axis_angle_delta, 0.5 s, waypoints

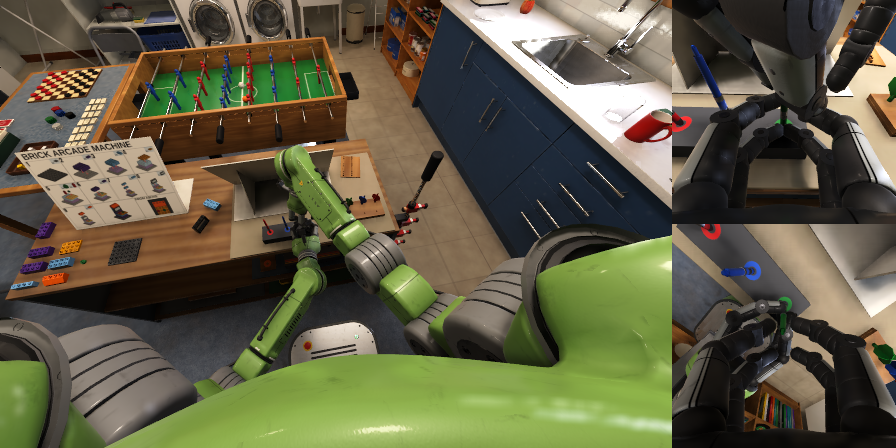R 511 25 888, 0 0 -100, 75 -66 0, 14, tips 18 -15 146, 18 15 146, -18 15 147, -18 -15 147. L 513 39 830, 94 2 -34, 2 -100 0, 3, tips 18 10 147, 18 -10 147, -18 -7 146, -18 6 146. Base. Camera 98 -10 1550, 49 -8 -87, -16 -99 0

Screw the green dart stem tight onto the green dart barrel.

right position: -0.1 -0.1 0.0; rotation: -0.24 -0.97 0.03 0.2; gripper: 0.2; thumb: 0.0 0.7 0.1; index: 0.0 -0.7 0.1; middle: 0.0 -0.9 0.0; ring: 0.0 1.1 0.0
left gripper: 0.0; thumb: 0.0 -0.5 -0.2; index: 0.0 0.9 -0.4; middle: 0.0 0.5 -0.2; ring: 0.0 -0.5 -0.3
base: 0.0 0.0 0.0
